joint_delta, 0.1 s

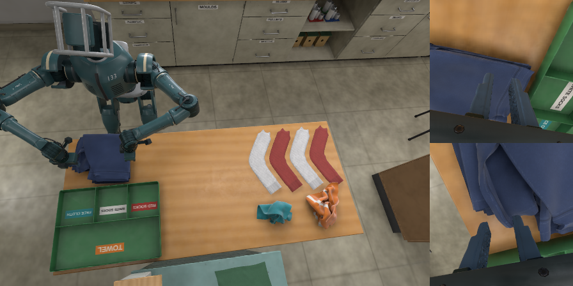R joints 106 38 -114 101 -80 74 59, 464 -170 103, 0 0 -100, 0 100 0, 30. L joints 106 42 -101 106 -75 77 -23, 442 131 172, 1 -17 -98, 100 8 0, 22. Torso joints 354. Base. Camera 850 442 1323, -38 9 -92, 4 100 8

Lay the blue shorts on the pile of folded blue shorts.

R487491485494489477468500 L501500501500501501500500 T499 B500500500
